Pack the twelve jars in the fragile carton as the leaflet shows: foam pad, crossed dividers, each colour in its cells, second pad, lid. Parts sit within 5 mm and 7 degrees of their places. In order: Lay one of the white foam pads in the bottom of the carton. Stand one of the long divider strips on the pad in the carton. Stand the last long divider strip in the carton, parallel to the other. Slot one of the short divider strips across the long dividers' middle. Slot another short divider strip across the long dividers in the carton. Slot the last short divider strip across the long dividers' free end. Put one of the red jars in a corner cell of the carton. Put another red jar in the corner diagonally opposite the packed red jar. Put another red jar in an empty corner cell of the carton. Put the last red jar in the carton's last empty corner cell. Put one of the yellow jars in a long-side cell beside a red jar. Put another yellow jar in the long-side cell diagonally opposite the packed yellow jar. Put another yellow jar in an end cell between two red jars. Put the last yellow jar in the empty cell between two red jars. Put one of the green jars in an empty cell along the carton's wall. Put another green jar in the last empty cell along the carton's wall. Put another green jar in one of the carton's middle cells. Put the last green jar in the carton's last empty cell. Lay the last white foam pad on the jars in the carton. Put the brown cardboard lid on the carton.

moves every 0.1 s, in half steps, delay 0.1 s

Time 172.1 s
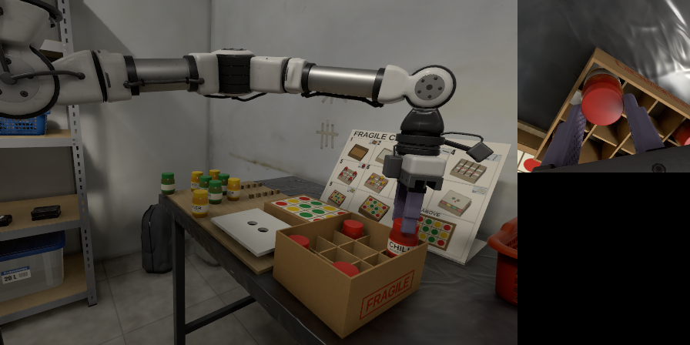C514 R566548358500600500480500402040e485481397

R500518500
R500516500
R500512500
R500508500
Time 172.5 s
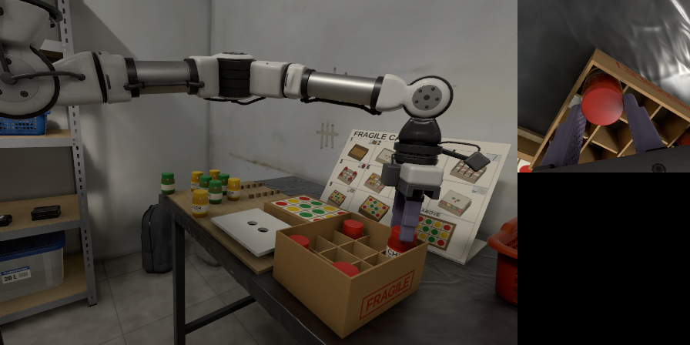C514 R566552358500600500480500402040e485483398

hold
hold
hold
R500502500
R498504500
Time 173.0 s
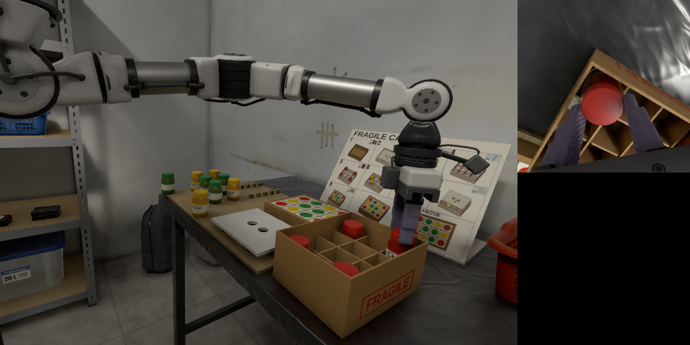C514 R566553358500600500480500402040e485484398

R498506500
R500504500
R500506500
R500508500
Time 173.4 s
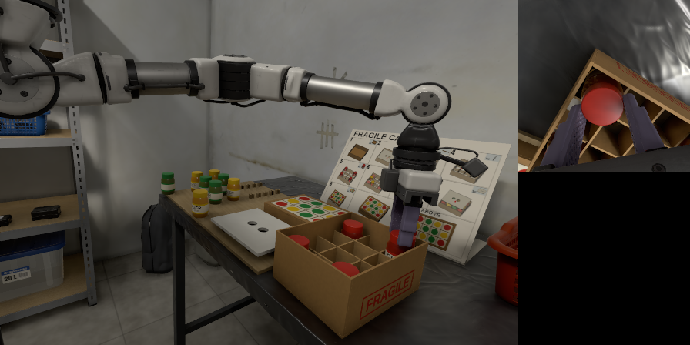C514 R566554358500600500480500402040e485484398

R500508500
R500508500
R500508498
R500510500
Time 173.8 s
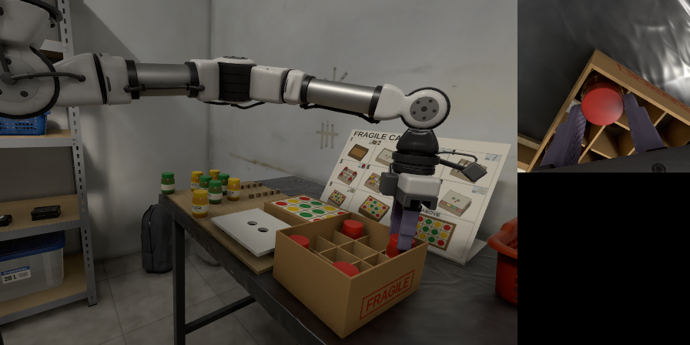C514 R566556358500600500480500402040e485485398

R500510500
R498510500
R498508498
R500506500
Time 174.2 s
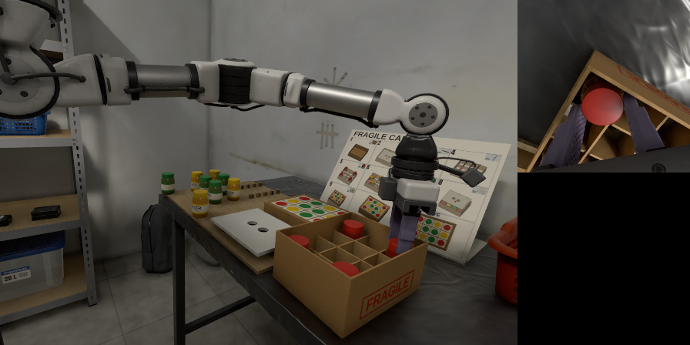C514 R566558358500600500480500402040e485486398

hold
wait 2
R500500500500500500514
R500500500500500500503
hold
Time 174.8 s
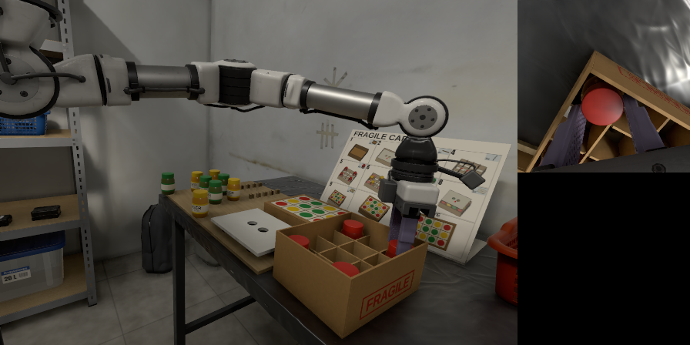C514 R566559358500600500480500402040e486487398

hold
hold
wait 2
R498496500
R496492500
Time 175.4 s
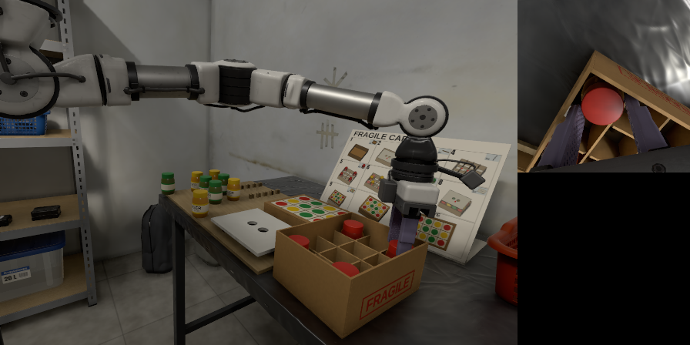C514 R566559358500600500480500402043e486487398

R496488500
R498486500
R498480500
R500474500
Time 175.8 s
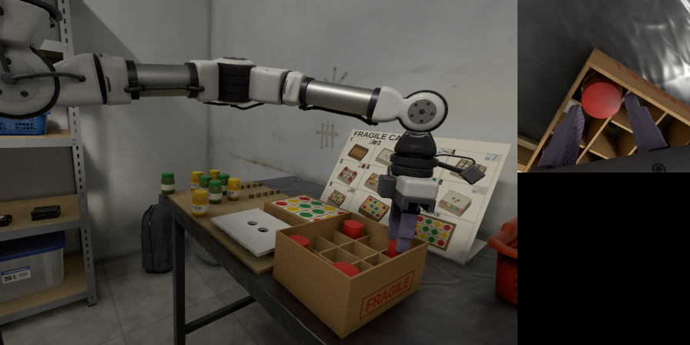C514 R565556358500600500480500402043e485486398

R500468500
R500462500
R494456506500502500500
R485454513500506500500
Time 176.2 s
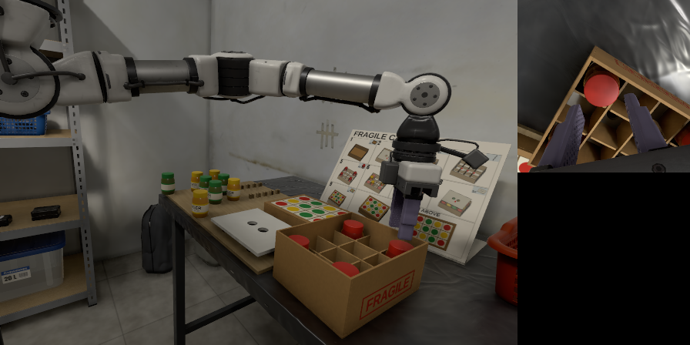C514 R565549358500600500480500402043e485482398

R460466527500514500500
R435482544500522500511
R418494557500530500500
R412498558500532502500
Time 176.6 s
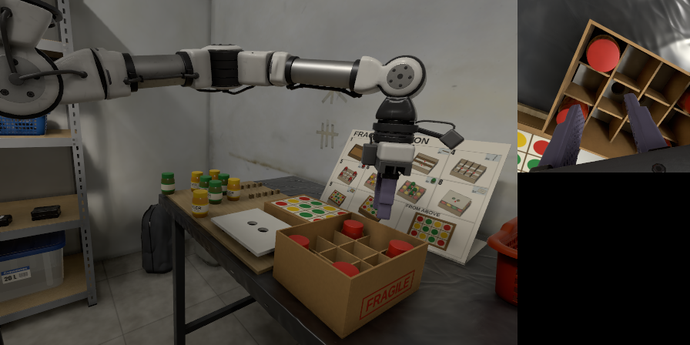C514 R556543364501600500469500405043e478478406

R410500560500534502500
R408502560500534502500
R408502560500534500500
R406504558500534502500
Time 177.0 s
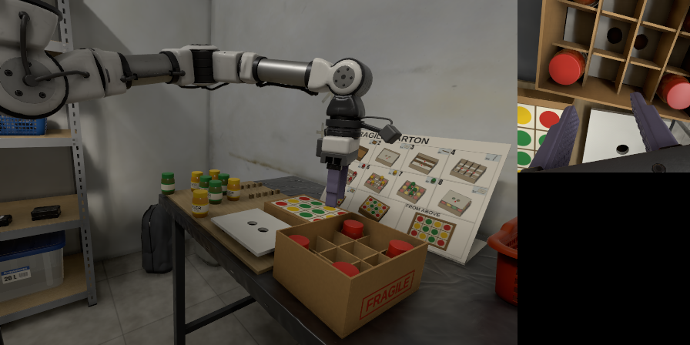C514 R538543376501600500448500415054e463475421

R408504560500534502500
R408502560500534502500
R408502560500534500500
R408504560500534502500
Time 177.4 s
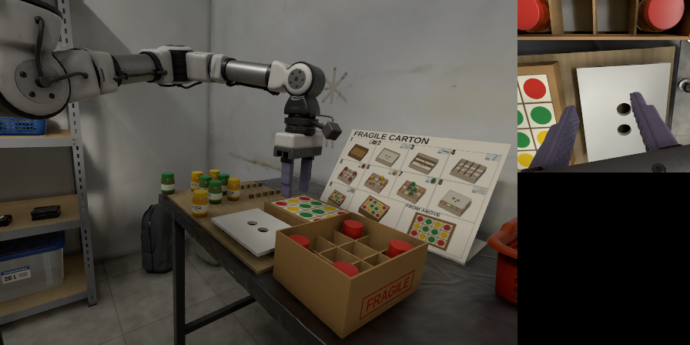C514 R519544388501600500429500429054e444474432

R408504562500534502500
R409504564500532502500
R409502564500532500500
R410502562500532500500
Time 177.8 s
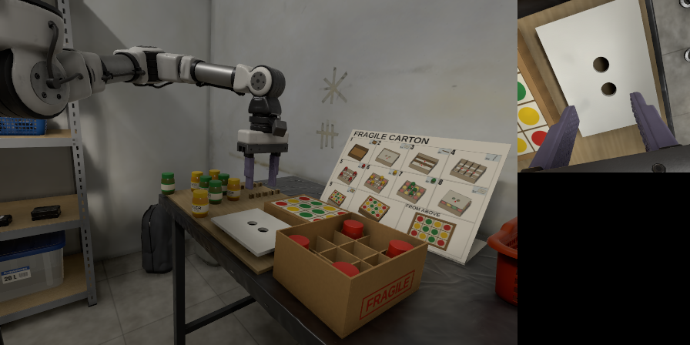C514 R501545400500600500415500448054e423474439

R410502560500534502500
R410504560500534502500e388516500
R410504560500534502500
R410502560500532500500
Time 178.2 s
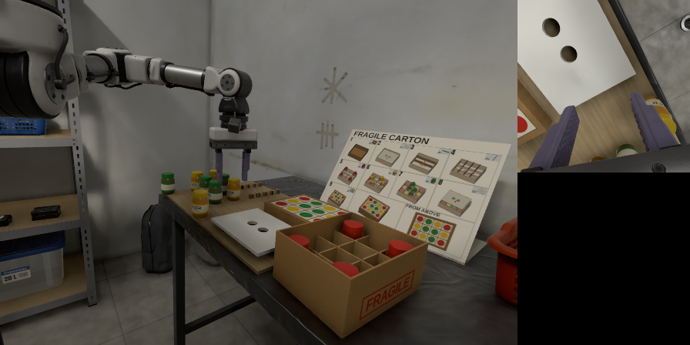C514 R482545412501600500405500469054e400476441

R416502556500530500500
R424506551500526502500
R445514536502520502500
R464520524502514502500
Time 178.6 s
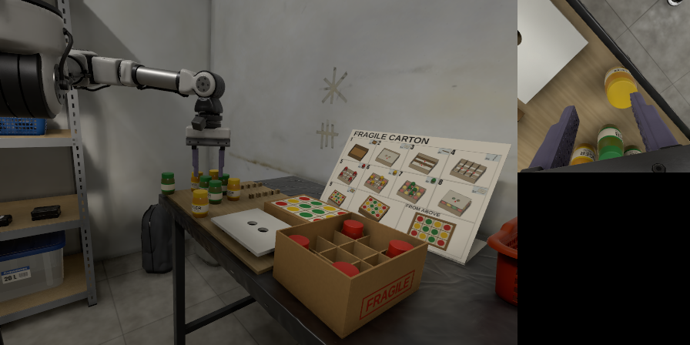C514 R466546423500600500401500489054e378479437

R481526513500508500500
R489530509
R494528504
R498522500
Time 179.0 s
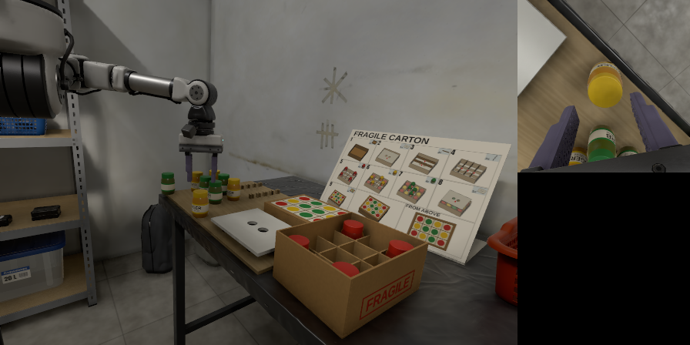C514 R462551426500600500400500494054e373482435

R500512500
hold
R500500500
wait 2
R500504500
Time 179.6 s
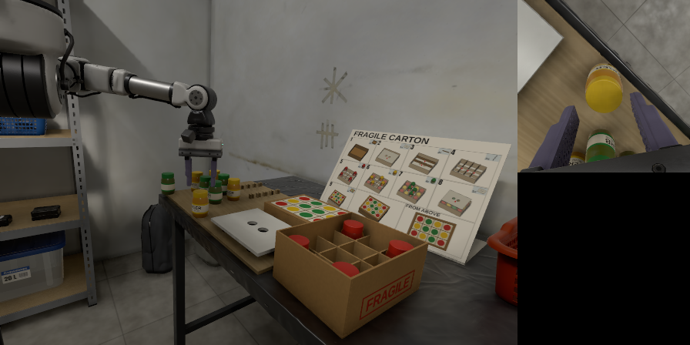C514 R462553425500600500400500493054e373483435

R500508500
R498514498
R498518498
R498522498
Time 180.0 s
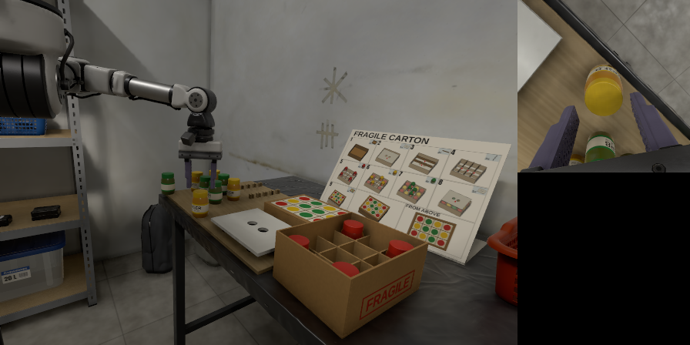C514 R462555425500600500400500494054e373484435

R500520498
R500516500
R498510500
hold
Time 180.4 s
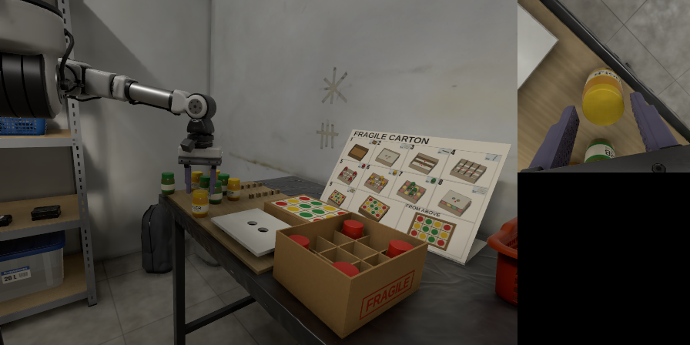C514 R462559425500600500400500493054e373485436

R500502500
hold
R500500500500500500460
R500500500500500500460
R500500500500500500460
hold
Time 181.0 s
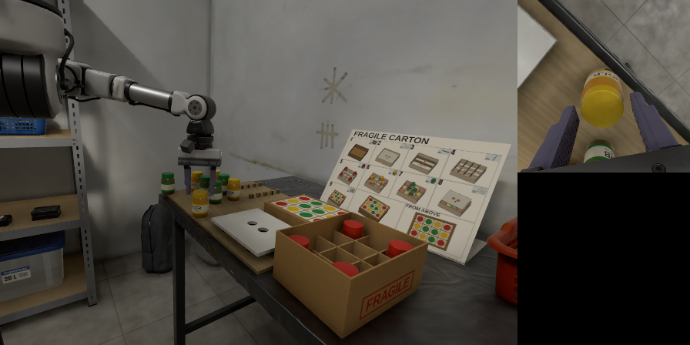C514 R462559425500600500400500493054e373486436

R500500500500500500460
R500500500500500500460
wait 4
R500494500
R500486500
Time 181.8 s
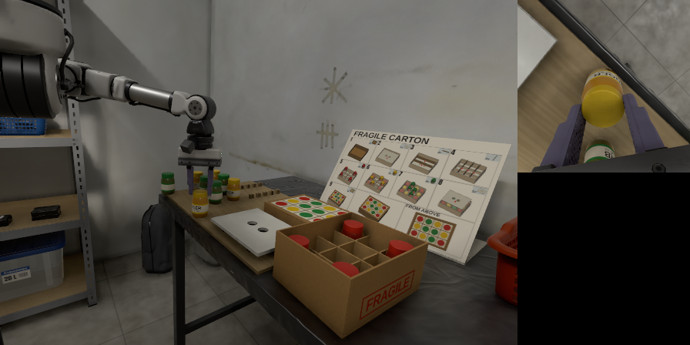C514 R462560425500600500400500493040e373486436

R500478500
R498474500
R500464500
R500454500
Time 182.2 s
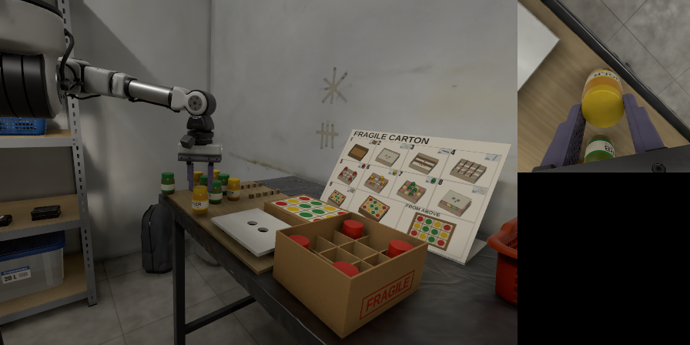C514 R462556425500600500400500493040e372484435

R502438500
R500428500
R500420502
R502424500
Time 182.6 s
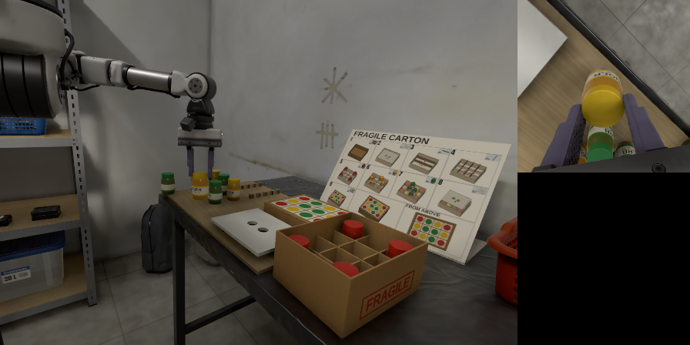C514 R462544425500600500400500493040e372478434

R511432493
R521446479
R541464461
R558482444
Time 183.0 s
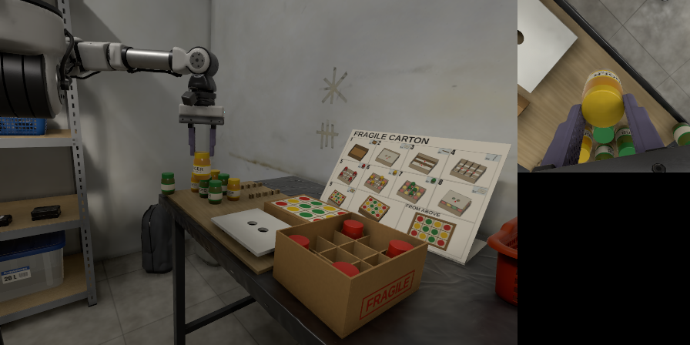C514 R464531423500600500400500493040e373471433

R567494430
R569500425
R571500425
R575498427
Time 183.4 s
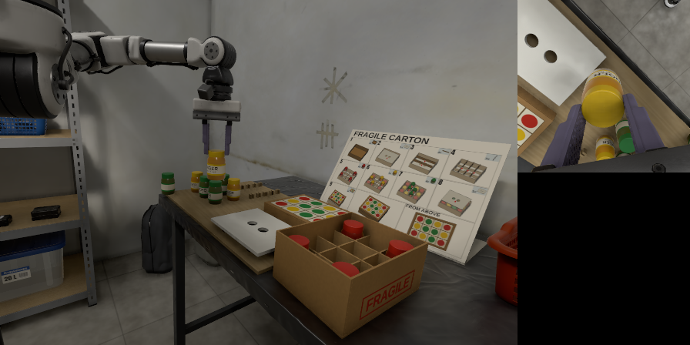C514 R476529411500600500400500493040e390467437

R577498429
R577500427500502500500
R577500427e613512496
R575500427e613530496
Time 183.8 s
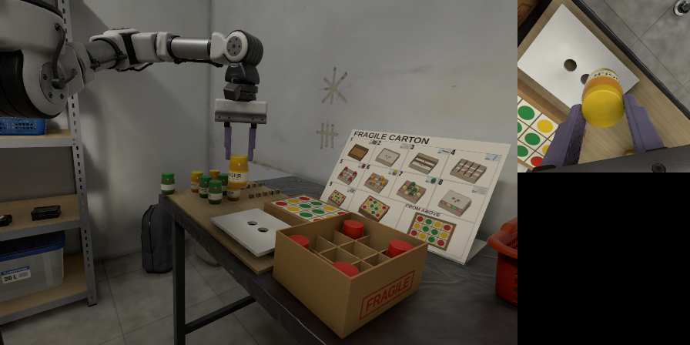C514 R491529396500600500400500494040e411464438

R573502427
R571502425
R573502425
R575500425
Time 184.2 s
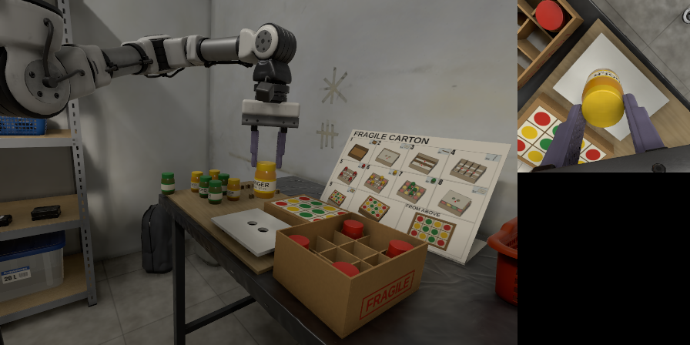C514 R506529382499600500400499494040e434467435

R575500425
R575500423
R575500423
R575500425
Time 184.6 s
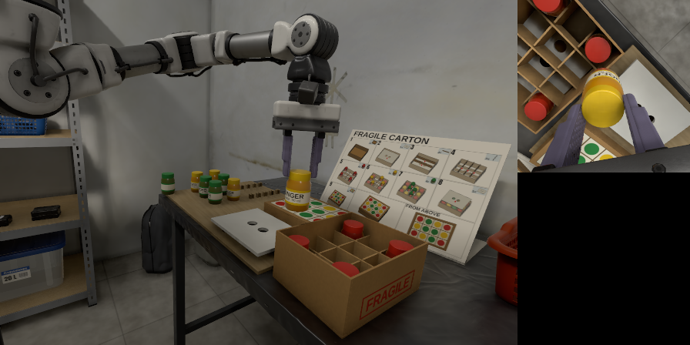C514 R522529366499600500400499494040e454467425

R575498427
R571498431
R562500440
R549506451
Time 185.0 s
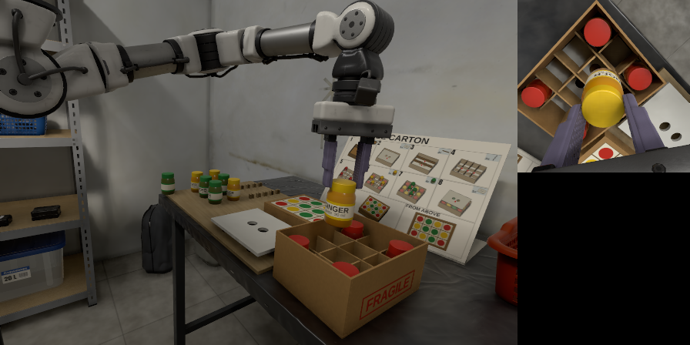C514 R537529352499600500400499494040e470468412

R534510468
R519512481
R511516493
R506520496
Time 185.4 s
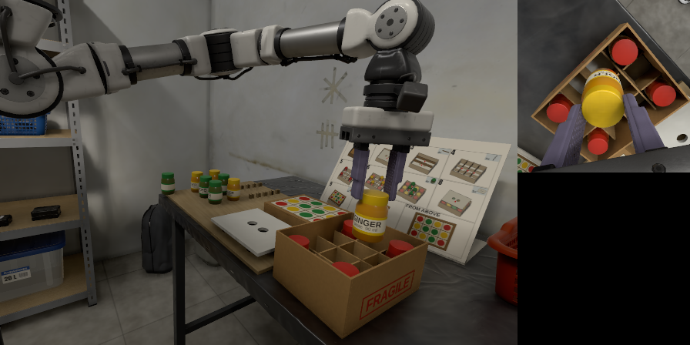C514 R544531344500600500400500494040e477471405

R502524500
R500526500
R500526502
R500528500
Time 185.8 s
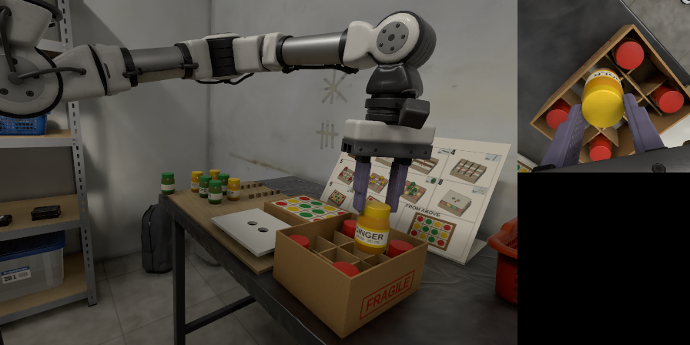C514 R545536344500600500400500494040e478473404

R500528500
R500526500
R500522500
R500516500
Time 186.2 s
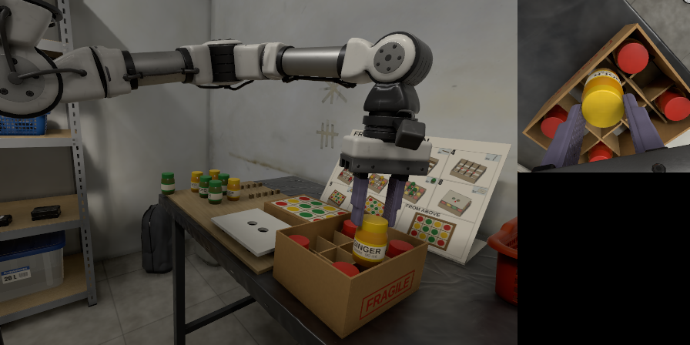C514 R545542344500600500400500494040e479476405

R500510500
hold
hold
hold
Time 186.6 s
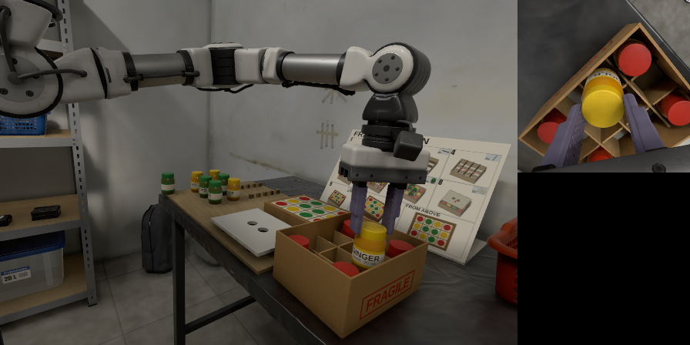C514 R545544344500600500400500494040e479477405

R500500500
R502504500
R502508500
R500510500
R498514500
R498516500
